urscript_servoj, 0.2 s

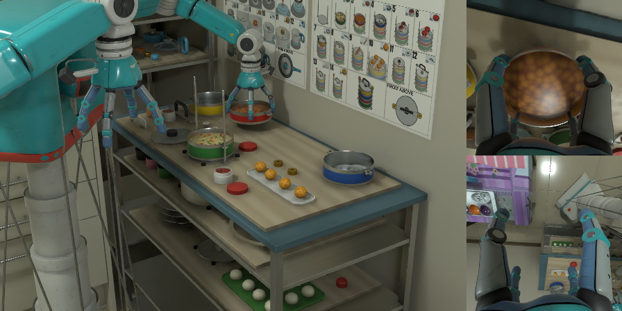R joints 61 87 -30 125 -68 107 148, 328 -348 348, 0 0 -100, 0 100 0, 126, tips 0 -73 123, 72 0 123, 0 72 123, -72 0 123. L joints 57 83 -82 81 -82 62 16, 430 555 71, 0 0 -100, 99 12 0, 126, tips 0 68 124, 70 0 123, 0 -71 122, -68 0 123. Torso joints 509. Base. Camera 704 -1387 750, -16 91 -39, 99 16 -2
servoj([1.0706, 1.5136, -0.5290, 2.1849, -1.1938, 1.8757, 2.5859]) # right
rq_move(0) # right
set_thumb([0.000, -0.073, 0.123]) # right
set_index([0.072, 0.000, 0.123]) # right
set_middle([0.000, 0.072, 0.123]) # right
set_ring([-0.072, 0.000, 0.123]) # right
servoj([0.9991, 1.4468, -1.4352, 1.4196, -1.4327, 1.0755, 0.2734]) # left
rq_move(1) # left
set_thumb([0.000, 0.068, 0.124]) # left
set_index([0.070, 0.000, 0.123]) # left
set_middle([0.000, -0.071, 0.122]) # left
set_ring([-0.068, 0.000, 0.123]) # left
set_torso([0.509])
set_base([0.000, 0.000, 0.0000])

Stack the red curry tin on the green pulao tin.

servoj([1.0668, 1.5181, -0.5268, 2.1865, -1.1929, 1.8728, 2.5830]) # right
servoj([1.0188, 1.4803, -1.4291, 1.4819, -1.4419, 1.0962, 0.3114]) # left
rq_move(32) # left
set_thumb([0.000, 0.032, 0.126]) # left
set_index([0.008, 0.000, 0.118]) # left
set_middle([0.000, -0.010, 0.120]) # left
set_ring([-0.005, 0.000, 0.117]) # left
set_base([0.000, 0.000, 0.0005])
